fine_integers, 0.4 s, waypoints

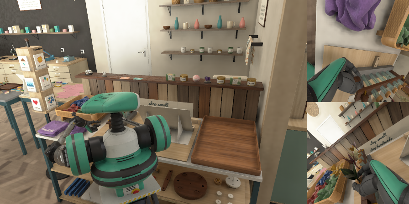R 714 -88 182, 83 47 -31, 47 -88 -5, 5, tips 15 32 124, 16 61 125, 6 44 74, -10 41 66, -22 39 59. L 701 35 117, 25 -96 -9, -24 -15 96, 7, tips 15 -31 125, 16 -62 125, 6 -44 74, -10 -40 66, -21 -39 59. Base. Camera -843 154 924, 86 -33 -40, -38 -92 -5
71365,-8816,18158,-22496,-5274,-16073,519,1507,3216,12390,1566,6079,12498,618,4391,7397,-979,4076,6581,-2178,3907,5938,70083,3518,11729,16719,-97,3976,671,1476,-3106,12457,1556,-6184,12540,640,-4369,7421,-1019,-4014,6591,-2113,-3937,5948,0,0,0

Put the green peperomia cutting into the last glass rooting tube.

69657,-9528,18301,-22497,-5270,-16074,530,1509,3273,12404,1549,6078,12510,614,4390,7416,-978,3977,6587,-2150,3871,5898,70077,3503,11734,16721,-98,3978,681,1514,-3138,12471,1554,-6180,12556,637,-4359,7419,-1027,-4004,6590,-2076,-3939,5948,-3,-11,1
